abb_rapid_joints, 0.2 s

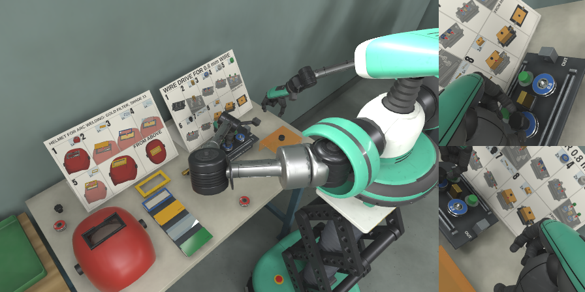R joints 78 46 -92 116 48 -58 54, 458 -54 153, 0 1 -100, 89 45 0, 32, tips 15 14 124, 15 79 125, 6 44 74, -10 40 66, -21 39 59. L joints 86 59 -107 110 56 -38 37, 478 167 103, 0 1 -100, -86 50 1, 15, tips 15 -25 124, 15 -66 125, 6 -43 74, -10 -40 66, -22 -39 59. Torso joints 368. Base. Camera -219 730 1032, 55 -41 -73, -60 -80 0
T_ROB_R: MoveAbsJ [78.5,46.3,-92.1,115.6,47.8,-58.2,53.5], vmax, fine, tool0;
T_ROB_R: g_MoveTo 32.3;
T_ROB_R: Set_thumb [15.5,14.2,124.4];
T_ROB_R: Set_index [15.2,79.3,125.2];
T_ROB_R: Set_middle [6.5,43.6,73.9];
T_ROB_R: Set_ring [-9.9,40.0,66.2];
T_ROB_R: Set_little [-21.3,38.5,59.2];
T_ROB_L: MoveAbsJ [85.7,59.5,-107.5,110.2,56.5,-38.0,36.6], vmax, fine, tool0;
T_ROB_L: g_MoveTo 15.0;
T_ROB_L: Set_thumb [14.8,-24.6,124.1];
T_ROB_L: Set_index [15.2,-66.3,125.2];
T_ROB_L: Set_middle [6.0,-42.9,74.0];
T_ROB_L: Set_ring [-10.2,-40.5,65.8];
T_ROB_L: Set_little [-21.7,-39.3,59.5];
Set_torso [368.0];
Set_base [0.0,0.0,0.0];

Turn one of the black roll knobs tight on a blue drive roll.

T_ROB_R: g_MoveTo 32.5;
T_ROB_R: Set_thumb [15.3,13.6,124.2];
T_ROB_R: Set_index [15.2,79.4,125.3];
T_ROB_R: Set_middle [6.2,42.8,73.2];
T_ROB_R: Set_ring [-9.9,40.0,66.3];
T_ROB_R: Set_little [-20.6,38.7,58.6];
T_ROB_L: MoveAbsJ [87.3,59.4,-109.0,107.6,68.1,-34.0,19.7], vmax, fine, tool0;
T_ROB_L: g_MoveTo 14.2;
T_ROB_L: Set_thumb [14.9,-24.3,124.1];
T_ROB_L: Set_index [15.2,-62.4,125.2];
T_ROB_L: Set_middle [5.9,-43.1,74.3];
T_ROB_L: Set_ring [-10.2,-40.5,66.0];
T_ROB_L: Set_little [-21.5,-39.3,59.5];
Set_base [-0.1,-0.1,0.0];
